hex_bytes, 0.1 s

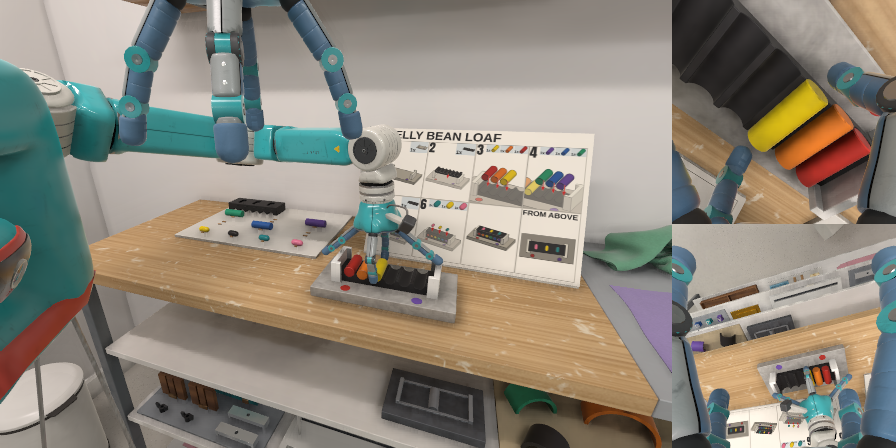R -61 21 239, 0 100 0, -15 0 99, 126, tips 0 -73 123, 72 0 123, 0 72 123, -72 0 123. L 76 297 547, 6 100 -3, -34 0 -94, 74, tips 0 44 123, 103 0 101, 0 -44 123, -104 0 100. Base. Camera 348, 0 37 93, 100 1 0

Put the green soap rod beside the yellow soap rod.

8008008008008008000008008008008008008008008008008008008008077FF7688007FE7F26B1800800800800800800800800800800800800800800800
